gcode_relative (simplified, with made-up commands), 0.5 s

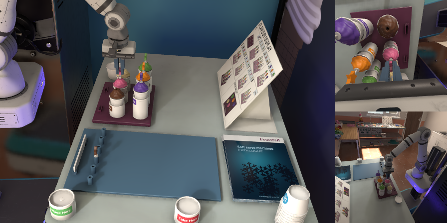R 485 -20 151, 2 18 -98, -99 14 0, 7. Camera 495 -1275 853, 11 81 -57, 99 -10 6

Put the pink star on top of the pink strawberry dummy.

G91 G1 X0.3 Y-0.1 Z-8.2 A0.0 B0.0 C0.0 S0.0
